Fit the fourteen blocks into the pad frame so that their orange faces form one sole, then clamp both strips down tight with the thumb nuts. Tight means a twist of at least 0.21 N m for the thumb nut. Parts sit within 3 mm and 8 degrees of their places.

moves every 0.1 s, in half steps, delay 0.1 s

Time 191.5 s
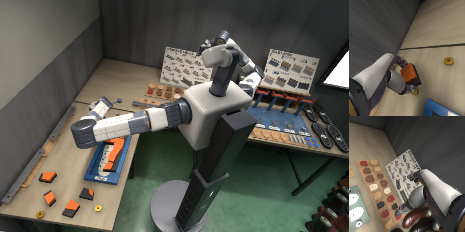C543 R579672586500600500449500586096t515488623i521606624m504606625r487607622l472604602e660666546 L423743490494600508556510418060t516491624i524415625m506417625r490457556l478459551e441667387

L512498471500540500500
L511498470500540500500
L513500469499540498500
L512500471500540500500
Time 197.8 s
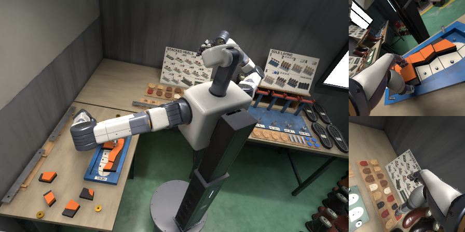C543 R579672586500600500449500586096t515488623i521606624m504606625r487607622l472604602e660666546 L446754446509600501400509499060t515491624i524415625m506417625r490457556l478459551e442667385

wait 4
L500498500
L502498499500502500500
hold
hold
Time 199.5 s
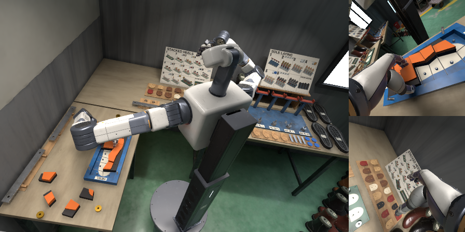C543 R579672586500600500449500586096t515488623i521606624m504606625r487607622l472604602e660666546 L446755446510600498400510499060t515491624i524415626m507417625r490457556l478459551e442668386

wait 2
L501498502
L501496502497500499500
L501494502496502500500
L501496502493502499500
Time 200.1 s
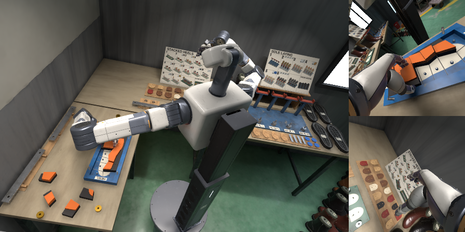C543 R579672586500600500449500586096t515488623i521606624m504606625r487607622l472604602e660667546 L446754446510599497400510499060t515491624i524415626m507417625r490457556l478459551e442668387

L501496502493500499500
L501498502493500499500
L503500501
L503502501497500499500
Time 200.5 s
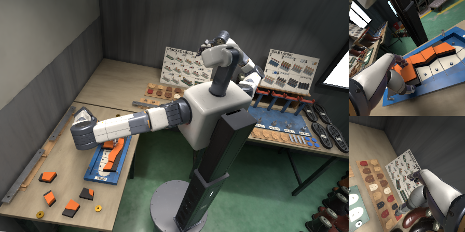C543 R579672586501600500449500586096t515488623i521606624m504606625r487607622l472604602e660666546 L446754446510599492401510499060t515491624i524415626m507417625r490457556l478459551e441670388

L503504501
hold
L502504499
hold
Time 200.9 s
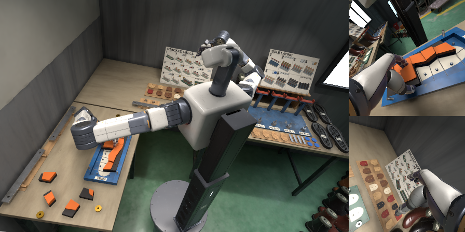C543 R579672586500600500449500586096t515488623i521606624m504606625r487607622l472604602e660666546 L446754446510599492401510499060t515492624i524415626m507417625r490457556l478459551e441670389

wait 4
L501504502
hold
hold
L500500500
hold
hold
hold
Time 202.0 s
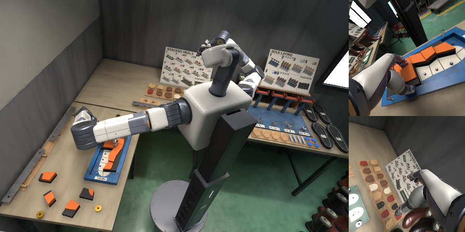C543 R579672586500600500449500586096t515488623i521606624m504606625r487607622l472604602e660666546 L446754446511599492401511499060t516491624i524415626m507417625r490457556l478459551e441670389

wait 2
Lt500489500i500505500m500504500
L500498500t500499500i500501500m500501500
Lt500502500i500498500m500498500
Lt500503500i500496500m500496500
Lt500505500i500493500m500492500r500501502l500501501
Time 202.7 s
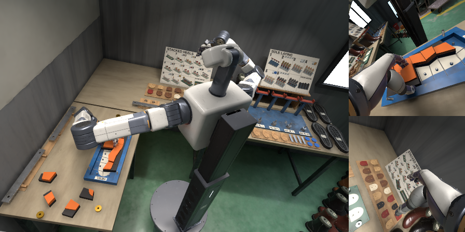C543 R579672586500600500449500586096t515488623i521606624m504606625r487607622l472604602e660666546 L446754446511599492401511499064t515494624i524414626m507415625r490457556l478459551e441670389

Li500496500r500502504l500501503
Lt500502500m500497500r500503505l500501503
Lr500501506l501501505
L500498500t500505500i500495500m500495500
